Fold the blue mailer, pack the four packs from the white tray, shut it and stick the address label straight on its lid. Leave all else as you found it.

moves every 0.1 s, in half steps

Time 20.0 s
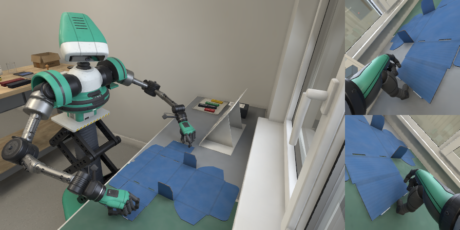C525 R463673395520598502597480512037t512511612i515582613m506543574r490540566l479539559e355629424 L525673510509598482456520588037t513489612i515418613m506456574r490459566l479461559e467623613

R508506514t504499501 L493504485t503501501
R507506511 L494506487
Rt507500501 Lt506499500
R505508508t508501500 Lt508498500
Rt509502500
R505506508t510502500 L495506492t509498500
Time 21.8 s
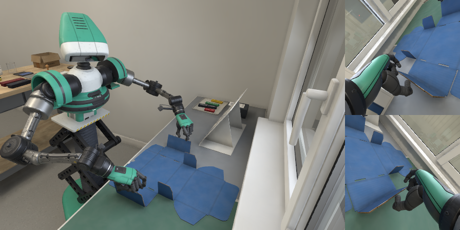C525 R469656405520598502597480512030t524518609i515582613m506543574r490540566l479539559e357626422 L520655500509598482456521588031t524482609i515418613m506456574r490459566l479461559e471621607

R501506503t501494503 Lt500505503
R498504499t500493503 L499506502t499507503
R485486473t499492503 L513486528t498508503
R468466448t499492503 L524466556t499508503
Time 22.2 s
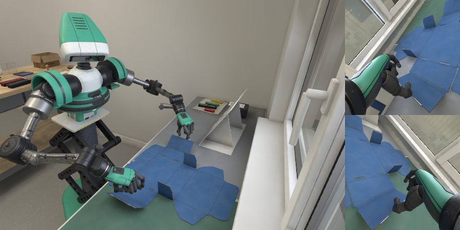C525 R467653401520598503597480512037t522510612i515582613m506543574r490540566l479539559e356625421 L522653504509598482456520587038t522489612i515418613m506456574r490459566l479461559e471620609

R459462461t495498501 L507462554t495503501
R457480501t494501500 L474482535t494499500
R451508539t495502499 L438508517t495498499
R444526562 L415526509
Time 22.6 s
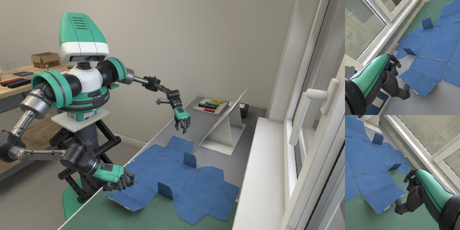C525 R457651403521598502597479511037t516511612i515582613m506543574r490540566l479539559e346621420 L514651511509598481456521587038t516489612i515418613m506456574r490459566l479461559e468616618

R440534574 L406536505t499499500
R443536577t499501500 L405538503
R464548578e450476507 L417548488
R486560572 L435560473
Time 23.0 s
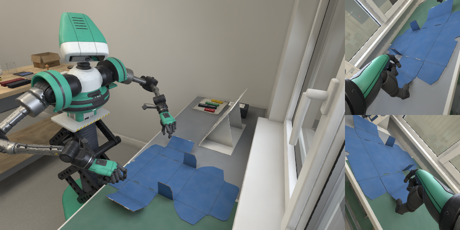C525 R447660420521598502597479511036t515512612i515582613m506543574r490540566l479539559e331614422 L495660510510598481456521587037t515488613i515418613m506456574r490459566l479461559e462619624

R498566546 L460566474
R503562520 L484562485e494522487
R502540505 L498538495
L500514500
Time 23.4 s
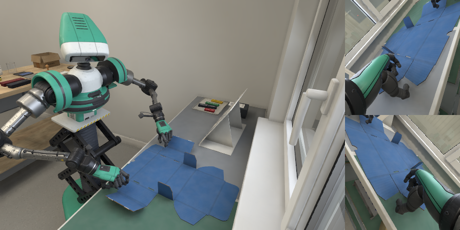C525 R448671424520598502597479511036t515512612i515582613m506543574r490540566l479539559e331620424 L492671507509598481456521587037t515488613i515418613m506456574r490459566l479461559e461624621

hold
hold
R500502500
R500508504 L501506498
R503512508 L500514496500502500500
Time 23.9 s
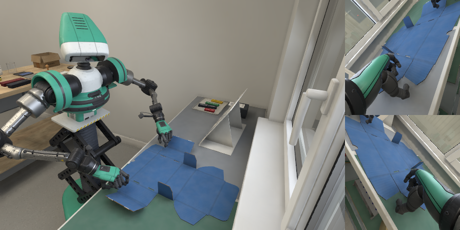C525 R447672425520598502597480511036t515512612i515582613m506543574r490540566l479539559e331620425 L492671507509598481456521587037t515488613i515418613m506456574r490459566l479461559e461624621

R503510508500502500500 L498512493
R503506508 L498506493
R505504508 L497506490
R507504511 L493504489
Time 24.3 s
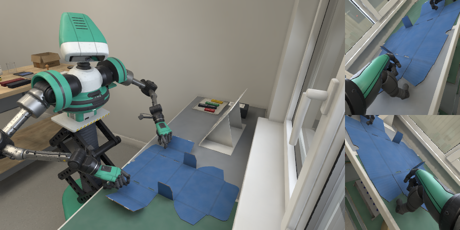C525 R448673426520598502597479511036t514512612i515582613m506543574r490540566l479539559e332622425 L491672506509598481457521588036t514488612i515418613m506456574r490459566l479461559e461626620

R507504511t501499501 L494504487
R506504513 L494504487t502502501
R506504513 L494504487500500500500
R506504513t503499501 L492504486
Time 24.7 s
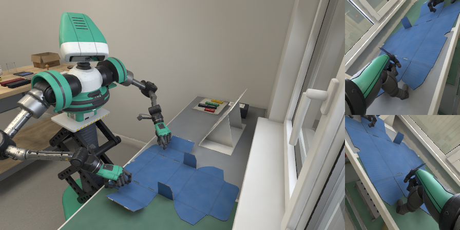C525 R449673428520598502597480511037t512511612i515582613m506543574r490540566l479539559e333624426 L490672503509598482457521588037t512489612i515418613m506456574r490459566l479461559e461627618

R505504510 L493504489
Rt507500501 Lt506500500
R504506506 Lt508499500
Rt509502500 Lt509499500
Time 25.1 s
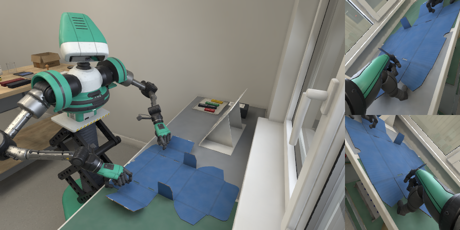C525 R450673429520598501597480511038t510509613i515582613m506543574r490540566l479539559e334624426 L490672503509598482457520588038t510490612i515418613m506456574r490459566l479461559e461627617

R502506505t510502500 Lt510499500
R502496507505502498500t511503499 L497494492495498502500t511498500
R503482508510504495500t511503499 L495482490492496505500t512498500
R505468510515504493500t512504499 L493466489486496508500
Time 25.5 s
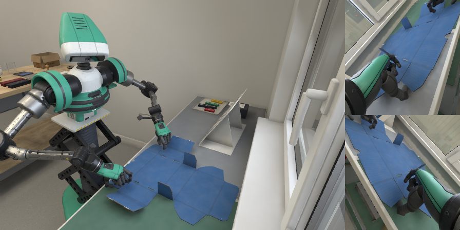C525 R450671429521598504597479510039t510509613i515582613m506543574r490540566l479539559e333623426 L490671503508598481456521587040t511491613i515418613m506456574r490459566l479461559e461627618

R506458513518506492500 L490454486484494509500t512496499
R509454522521508491500t513505498 L485450477481492512500
R516454532522510491500t514505498 L480450467478490513500t514495498
R524462545528512489500 L473458451475490516500t516494498
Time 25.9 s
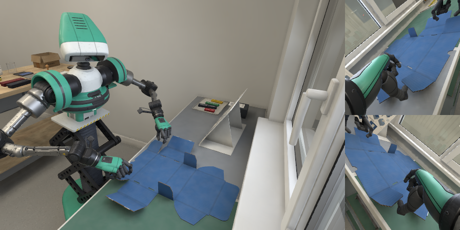C525 R452660432527595514596473503036t511512611i515582613m506543574r490540566l479539559e332621425 L488660500503595470451528583038t510490612i515418613m506456574r490459566l479461559e462626619

R531474554528512487500t514503499 L469472439475488516500
R536496558520510493500t510499501 L468498432483490511500t512499500
R535508560t507495501 L465512433t504503501
R532518561t500495502 L468520439496498500500t500505502
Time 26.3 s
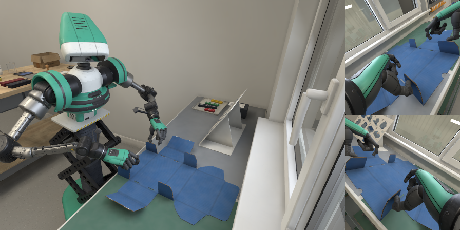C525 R459657444532591525595468494033t526515610i515582613m506543574r490540566l479539559e337630428 L482657487497591459444532576033t526485610i515418613m506456574r490459566l479461559e461634609

R528526557t498496502 L469526446t498504502
R523534547t496497502 L474534456t497504502
R519538535t496497501 L481538465t496503501
R512534524t496498500 L488536476t496502501
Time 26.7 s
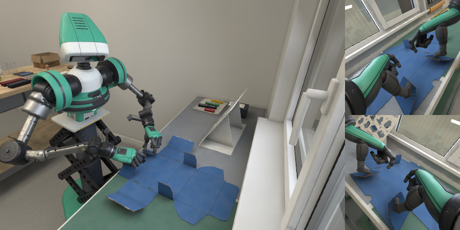C525 R464664454533591525594468493037t522511612i515582613m506543574r490540566l479539559e342639434 L476664477497591458444533576038t522489613i515418613m506456574r490459566l479461559e458641600

R506528513t496499500 L492528486t496501500
R502518505 L497516497t498501500
Rt496500500 L498506499t497500500
R500500500 Lt496500500
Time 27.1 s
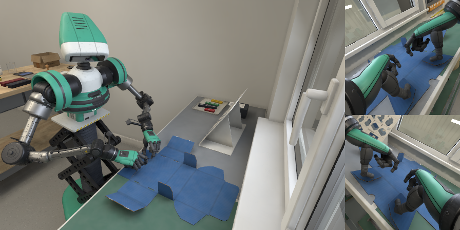C525 R465668456533591525594468493038t518510612i515582613m506543574r490540566l479539559e343641436 L475668475497591458444533576038t519490613i515418613m506456574r490459566l479461559e456643599

Rt497500500
Rt498500500 Lt497500500
R499494497497496501500t498500500 L503494503503502499500t498503504i500496506
R493476489492488505500 L508476512510510495500t499506509i500492512e535468505
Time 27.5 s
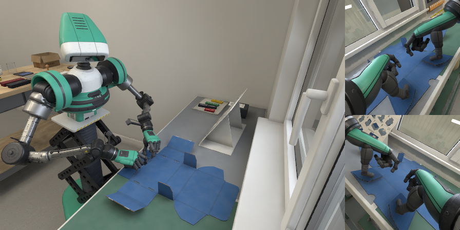C525 R465668456533591525595468495037t515511612i515582613m506543574r490540566l479539559e343640435 L475667475497591459444533576039t515490614i515416615m506456574r490459566l479461559e456643599

R489458483486482510500 L512460519517520494500t499511510i500487510e549450506
R486450480482478513500t499500500 L513452522520522493500t501514507i501487505e548448503
R482452480481476512500t500501500 L511454521520522493500t501513502i500490500
R474458479483476511500t501501500 L512460519518522492500t503509500i500493499
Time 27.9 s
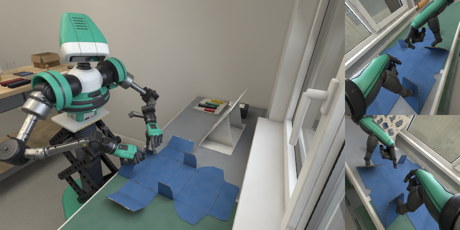C525 R462658452522596517596476513037t514511612i515582613m506543574r490540566l479539559e346631427 L478659480497596472458525587064t515506624i515398625m506456574r490459566l479461559e466632600

R465462478484474509500 L513466516517520494500t500506499
R464464478485474507500t501500500 L512470513515518493500
R464464478486474508500 L512470513515518493500
R464464478486474508500 L511468515515520493500i500499500
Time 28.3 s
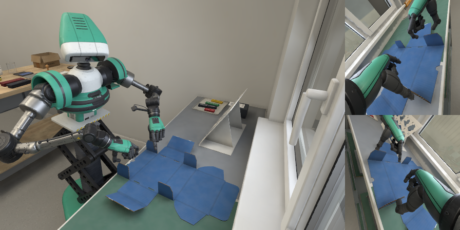C525 R454651447513599509593484533036t515512612i515582613m506543574r490540566l479539559e344622421 L481652484500599484473516595072t515512623i515395624m506456574r490459566l479461559e471625598

R469468480486476508500 L510472512513518494500
R483482489 L506484507508510497500
R495496496499496502500
L500500500
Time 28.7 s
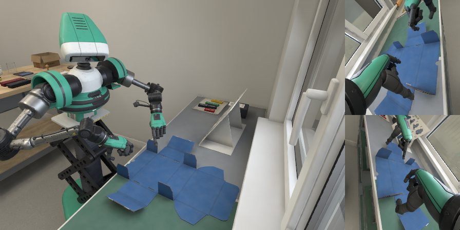C525 R449646444509599505589489544036t515512612i515582613m506543574r490540566l479539559e343618419 L482649486502599490481510598072t515512623i515394624m506456574r490459566l479461559e474622597

hold
R499498502i500500501
Rt501497504i500504506m500500507
Rt503490509i503512510m499507526
Rt499483510i504519509m499532544
